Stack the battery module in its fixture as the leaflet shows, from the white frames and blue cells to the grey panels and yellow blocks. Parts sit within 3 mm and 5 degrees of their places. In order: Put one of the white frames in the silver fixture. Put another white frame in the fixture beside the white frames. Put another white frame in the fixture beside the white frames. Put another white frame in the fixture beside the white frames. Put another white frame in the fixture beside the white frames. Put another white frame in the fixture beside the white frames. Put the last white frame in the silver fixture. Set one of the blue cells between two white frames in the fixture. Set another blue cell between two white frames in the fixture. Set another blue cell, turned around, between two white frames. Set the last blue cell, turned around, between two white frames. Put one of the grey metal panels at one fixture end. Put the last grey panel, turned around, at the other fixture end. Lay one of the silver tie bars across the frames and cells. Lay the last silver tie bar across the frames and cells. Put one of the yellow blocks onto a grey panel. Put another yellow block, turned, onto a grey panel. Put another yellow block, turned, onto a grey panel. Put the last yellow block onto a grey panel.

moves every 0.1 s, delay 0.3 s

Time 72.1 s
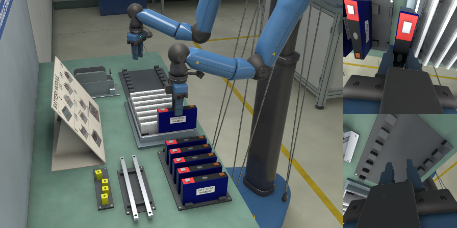C532 R459698698500600500553500585028e534659680 L504689562498600499475500597026e580654579

L482493550
L482495550
L482496550500500501500
L482496550499500502500
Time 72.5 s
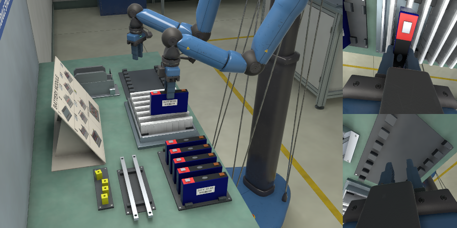C532 R459698697500600500553500585028e534659680 L497685580495600499475500597026e576653584

L483496548
L485497544500500502500
L489500531
L494502518
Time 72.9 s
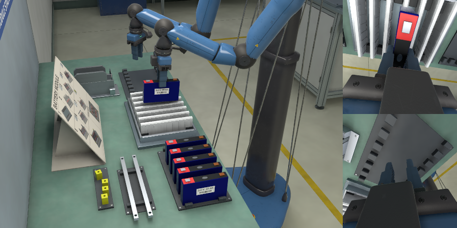C532 R459699698500600500553500585028e534659680 L489685603494600498475501597026e570650592

L498501507
hold
hold
hold
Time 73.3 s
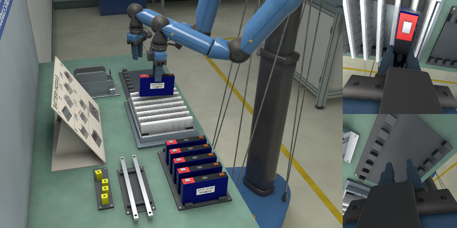C532 R459699698500600500553500585028e534659680 L485686615493600498475500597026e565647598

hold
hold
hold
L501496500
hold
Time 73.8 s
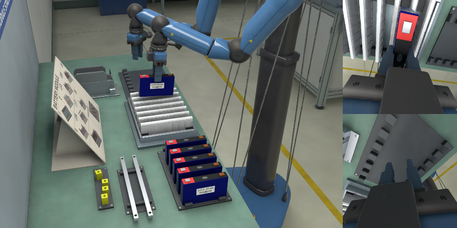C532 R459699698500600500553500585028e534659680 L485686615492600498475500597026e565647598

hold
hold
L501501500
L501506500
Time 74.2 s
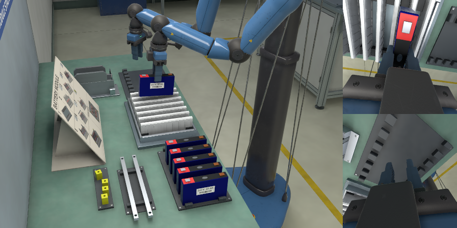C532 R459699698500600500553500585028e534659680 L485686615492600498475500597026e565647598

L501512500
L501515500
L501516500
L501515500
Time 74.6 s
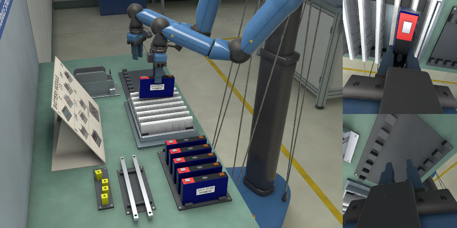C532 R459699698500600500553500585028e534659680 L485689615492600498475500597026e566647598

L501512500
L501508500
L502506501
L503505501
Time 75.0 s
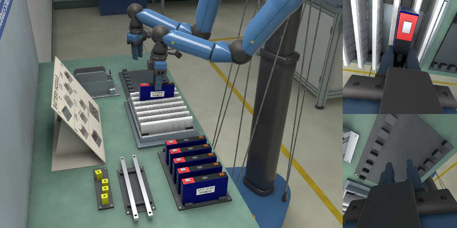C532 R459699698500600500553500585028e534659680 L485697615492600498475500597026e567648598

L501507500500500499500
L498510500501500497500
L497511499502500495500
L497510499502500495500
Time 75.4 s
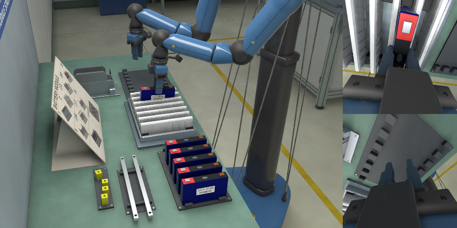C532 R459698698500600500553500585028e534659680 L486702615493600498475500597026e568648597

L498505499
L500500500500500499500
hold
hold
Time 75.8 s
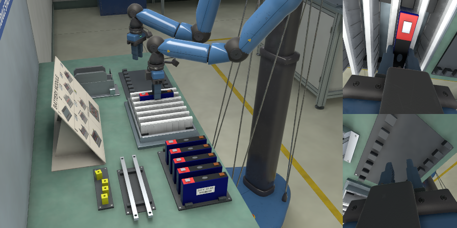C532 R459699698500600500553500585028e534659680 L484707614500600500475500597026e563646597

L500497500
hold
hold
hold
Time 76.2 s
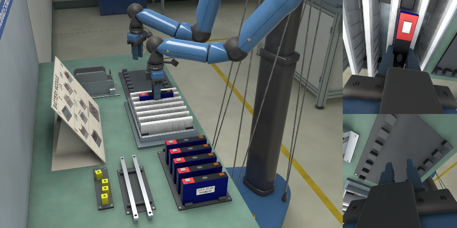C532 R459699698500600500553500585028e534659680 L484707614500600500475500597026e563645598

hold
L501500500500500500510
L501500500500500500507
hold
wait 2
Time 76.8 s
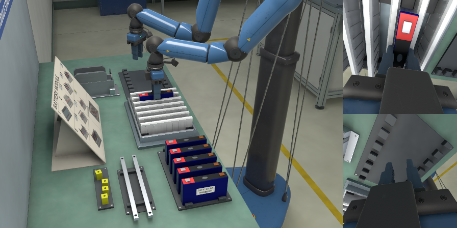C532 R459698698500600500553500585028e534659680 L484707614500600500475500597026e562645598

hold
L500499500
L501497500
L501492500
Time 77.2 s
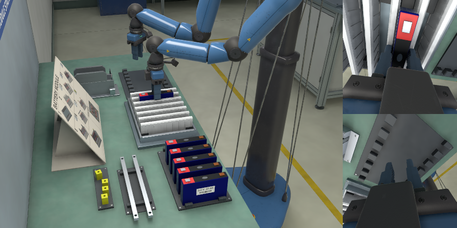C532 R459698698500600500553500585028e534659680 L484707614500600500475500597033e563645598

L501485500
L502479495
L507478481
L512481466
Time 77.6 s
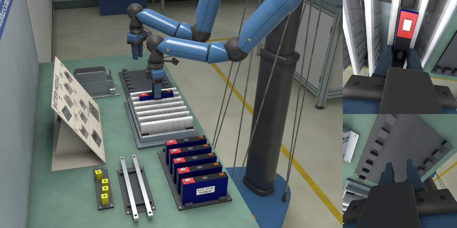C532 R459699698500600500553500585028e534659680 L484704614500600500475500597033e563645598

L516490457
L517497453
L517500452
L517500452
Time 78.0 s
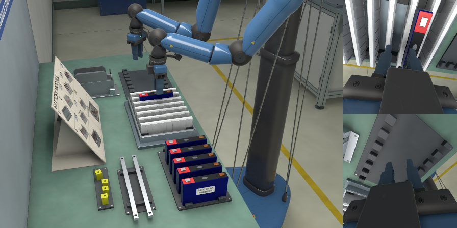C532 R459699698500600500553500585028e534659680 L489695601499600500475500597033e568649592

L517500452
L517499453
L517499453
L517500453
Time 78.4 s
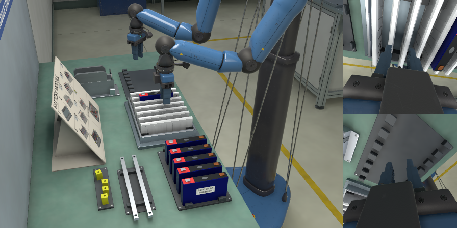C532 R459698698500600500553500585028e534659680 L495695582499600500475500597033e573652586

L517500452
L517499452
L518499453
L517500454
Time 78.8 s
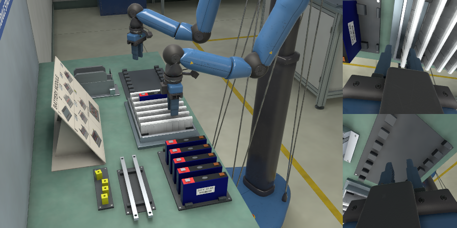C532 R459698698500600500553500585028e534659680 L503695561499600500475500597033e579654580

L516501456
L513501462
L509504474
L505505486
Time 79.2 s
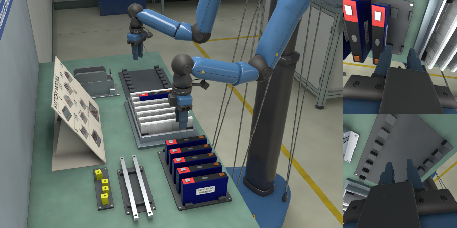C532 R459698698500600500553500585028e534659680 L511695538500600500475500597033e582654572

hold
hold
hold
L500500500
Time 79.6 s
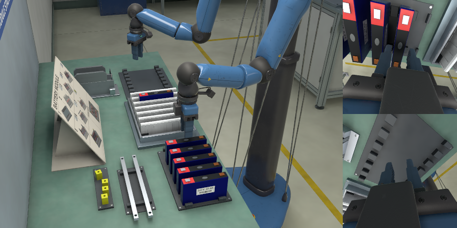C532 R459698698500600500553500585028e534659680 L514697530500600500475500597033e582654569

L500502500
L500506500
L500512500
L500519500
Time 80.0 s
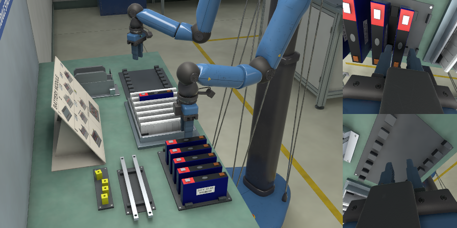C532 R459698698500600500553500585028e534659680 L514697530500600500475500597033e582654569

L500522500
L500519500
L501513500
hold
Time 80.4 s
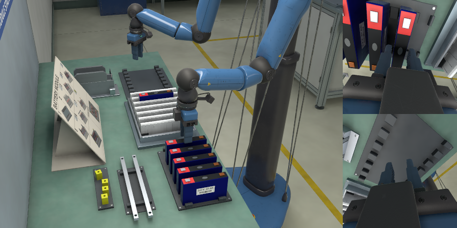C532 R459698698500600500553500585028e534659680 L513704530500600500475500597033e582654570

hold
hold
L500500501
hold
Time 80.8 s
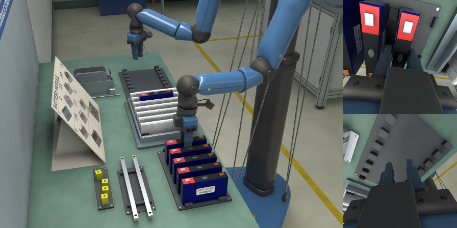C532 R459698698500600500553500585028e534659680 L514708530500600500475500597033e583654570

hold
L499500500
hold
hold
L500500500500500500482
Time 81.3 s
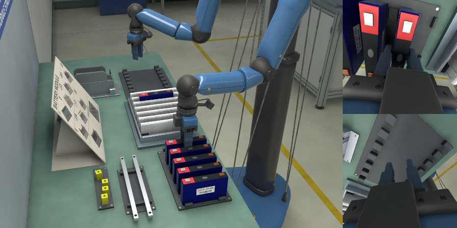C532 R459698698500600500553500585028e534659680 L514708530500600500475500597033e583654570

hold
hold
hold
hold
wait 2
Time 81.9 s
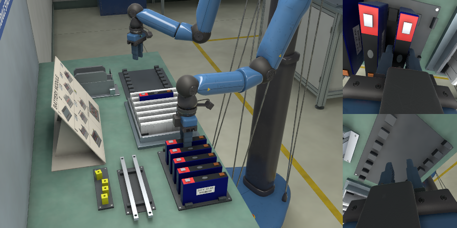C532 R459698698500600500553500585028e534659680 L513708530500600500475500597026e583654570

L500494500
L500486500
L497475507
L493466518
L490467530499500502500
L487472538
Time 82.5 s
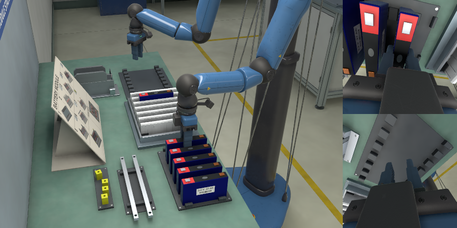C532 R459698697500600500553500585028e534659680 L513705531500600500475500597026e583654570

L486476542500500502500
L484477542500500502500
L485479542500500502500
L484481543500500503500
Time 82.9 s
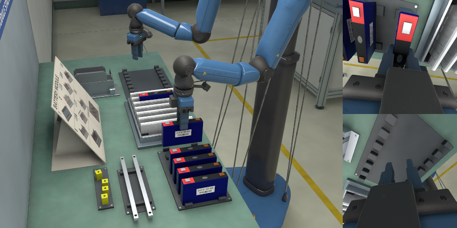C532 R459698697500600500553500585028e534659680 L509694542499600499475500597026e582654573

L484485544500500503500
L484488545
L484492546500501501500
L483495546
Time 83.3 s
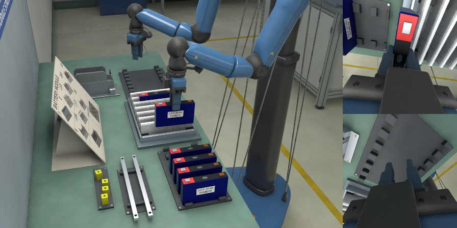C532 R459698697500600500553500585028e534659680 L502686561495600499475500597026e579654579

L484498543499500501500
L485500539
L490502529500500501500
L494504516
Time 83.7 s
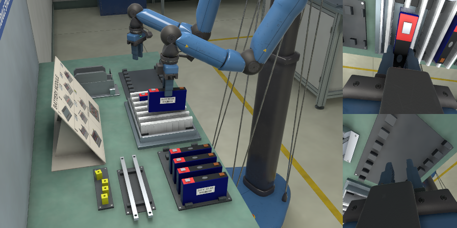C532 R459698698500600500553500585028e534659680 L495683581494600499476500597026e574652585

L498503506
hold
L501497500
hold
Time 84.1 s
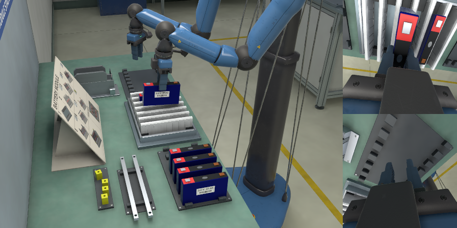C532 R459699698500600500553500585028e534659680 L490686594493600498475501597026e571651590

hold
hold
hold
hold
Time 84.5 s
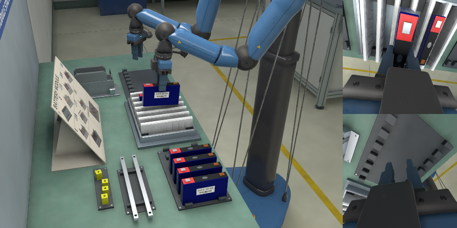C532 R459698697500600500553500585028e534659680 L490686594493600498475500597026e571651590

L502496500
hold
hold
L500502501
L500507501
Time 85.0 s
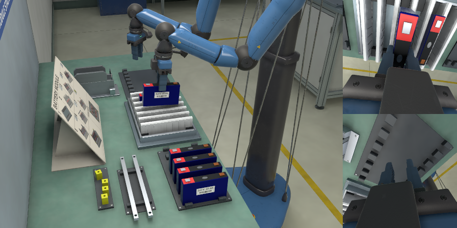C532 R459699698500600500553500585028e534659680 L490686594493600498475500597026e571651590

L501512500
L500515500
L501516500
L501515500
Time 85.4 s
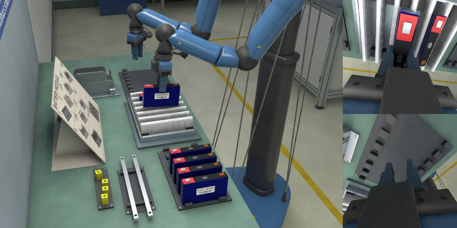C532 R459699698500600500553500585028e534659680 L490688595493600498475500597026e572651590

L501512500
L501508501
L502505501
L503505501
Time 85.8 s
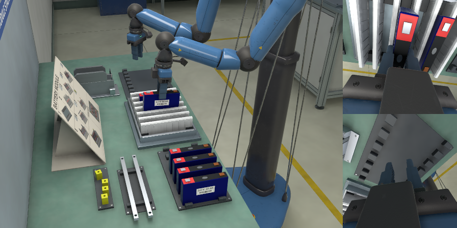C532 R459699698500600500553500585028e534659680 L490696594493600498475500597026e573652590

L501507500501500498500
L499510500501500496500
L497512499501500495500
L497511499501500495500
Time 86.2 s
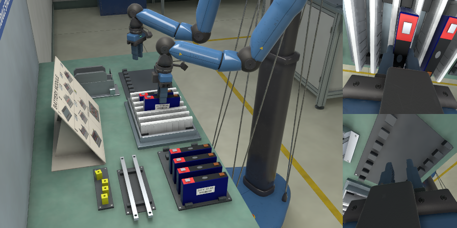C532 R459699698500600500553500585028e534659680 L491701595493600498475500597026e574652590

L498504499501500497500
L500499500
hold
hold
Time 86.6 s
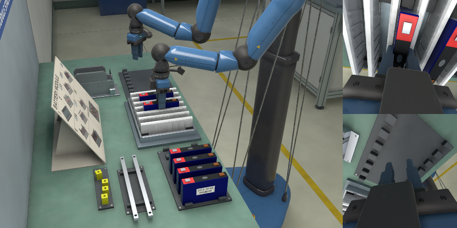C532 R459699698500600500553500585028e534659680 L489707594499600500476500597026e570650590

L500497500
hold
hold
hold
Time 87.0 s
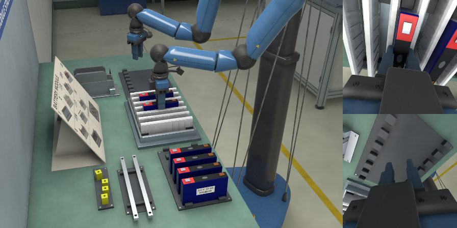C532 R459698698500600500553500585028e534659680 L489707594500600500475500597026e569650589

hold
L501500500500500500510
L501500500500500500507
hold
hold
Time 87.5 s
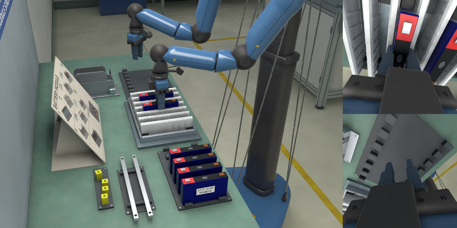C532 R459698698500600500553500585028e534659680 L489707594500600500475500597026e569650589

hold
hold
L500499500
L501496500
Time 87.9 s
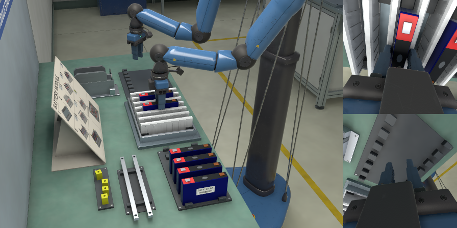C532 R459698698500600500553500585028e534659680 L489707594500600500475500597033e569650589

L501492500
L501485500
L502479495
L507478480
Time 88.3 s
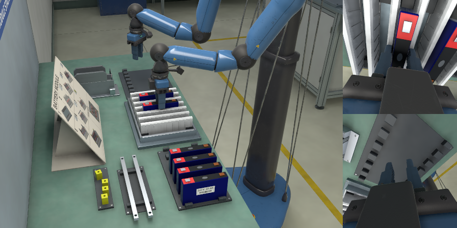C532 R459698698500600500553500585028e534659680 L489706594500600500475500597033e569650589

L513481465
L517490455
L519497451
L519499451
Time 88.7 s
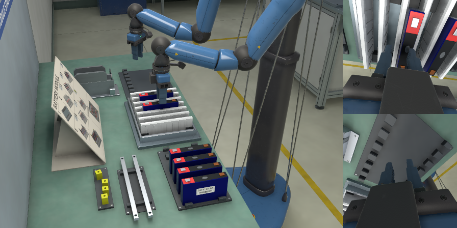C532 R459699698500600500553500585028e534659680 L492696586500600500475500597033e571651586

L518499451
L518500451
L518500451
L518499451
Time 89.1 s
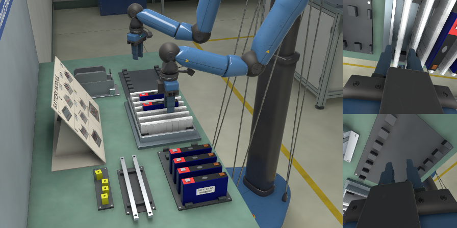C532 R459698697500600500553500585028e534659680 L499695567500600500475500597033e576653581

L518499451
L518499451
L518499452
L517500454
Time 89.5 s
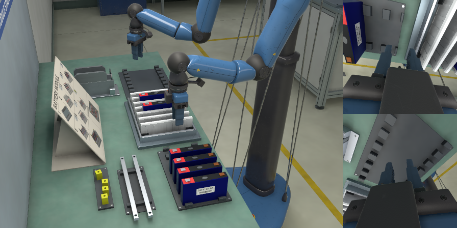C532 R459698698500600500553500585028e534659680 L507695545500600500476500597033e580654574

L515502460
L510504473
L505504485
L502502494
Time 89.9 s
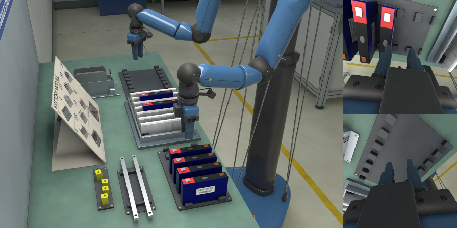C532 R459698698500600500553500585028e534659680 L515695524500600500476499597033e581653567

hold
hold
L500506501
L500512500
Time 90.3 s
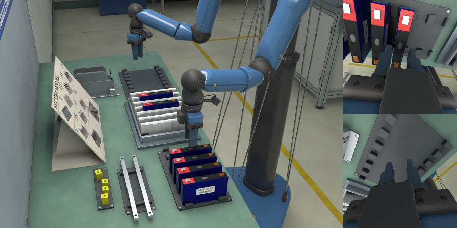C532 R459698698500600500553500585028e534659680 L517697518500600500476500597033e581652564

L500518500
L500522500
L500520501
L500514500
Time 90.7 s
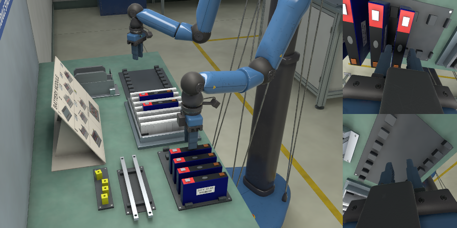C532 R459698698500600500553500585028e534659680 L517702518500600500475500597033e581652564

L500507500
hold
hold
hold
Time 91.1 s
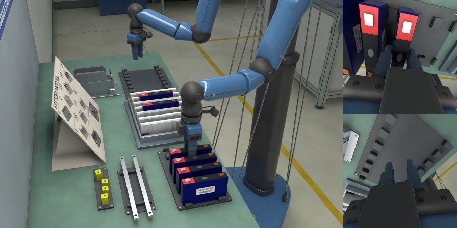C532 R459698698500600500553500585028e534659680 L517708518500600500475500597033e581652564

L500499500500500500482
hold
hold
hold
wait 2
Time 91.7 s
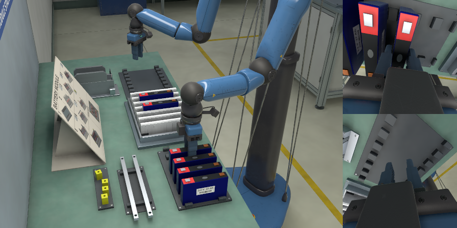C532 R459698698500600500553500585028e534659680 L517708518500600500475500597026e581652564

L500496500
L500488500
L497478506
L493472518499500501500
L489471531499500502500
L486476540500500502500
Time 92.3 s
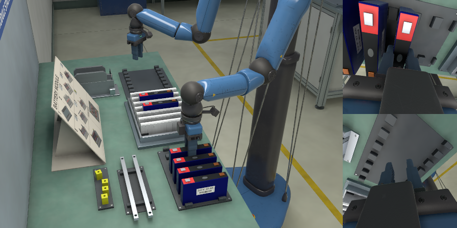C532 R459698697500600500553500585028e534659680 L517707518500600500475500597026e582652565

L484483544500500502500
L483486545
L483486545500500502500
L484486544
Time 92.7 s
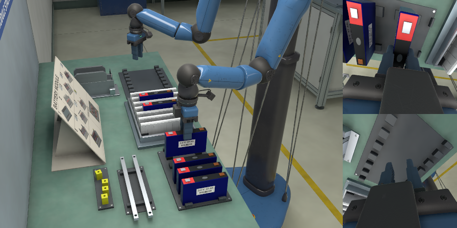C532 R459698697500600500553500585028e534659680 L512696530498600499475500597026e581653569

L484485544500500502500
L483484544
L485486543499500502500
L485488541
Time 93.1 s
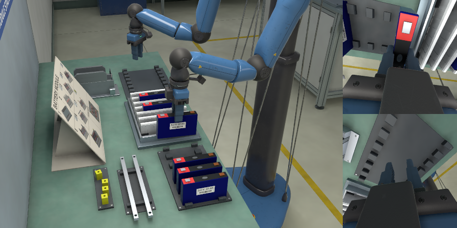C532 R459698697500600500553500585028e534659680 L504691552496600499475500597026e579654577

L488491533500501502500
L492496520
L497500510
hold
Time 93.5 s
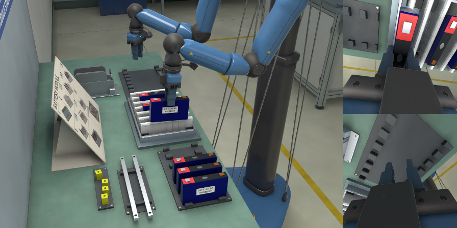C532 R459698698500600500553500585028e534659680 L498686569494600498475501597026e577653581

hold
hold
hold
L500501500
